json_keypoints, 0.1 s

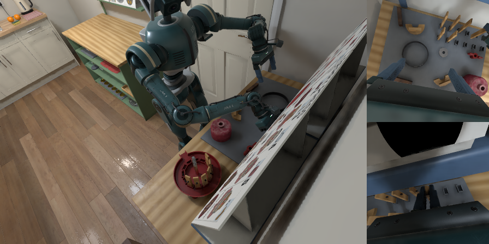R 671 -38 973, 79 -2 -62, -2 -100 0, 9. L 462 200 1064, 42 -1 -91, -3 -100 0, 110. Base. Camera 758 -596 1701, -52 38 -76, 73 67 -16
{"right": {"points": [576.3, -35.2, 1047.5, 670.9, -23.0, 973.4, 670.2, -52.1, 973.4]}, "left": {"points": [411.5, 201.5, 1172.3, 460.0, 134.8, 1063.5, 464.3, 264.8, 1063.5]}, "base": [0.0, 0.0, 0.000]}

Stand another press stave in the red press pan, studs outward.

{"right": {"points": [549.2, -34.7, 1069.8, 643.7, -27.2, 995.4, 643.1, -47.6, 995.4]}, "left": {"points": [411.3, 201.4, 1172.2, 459.8, 134.7, 1063.5, 464.1, 264.7, 1063.5]}, "base": [0.0, 0.1, 0.000]}
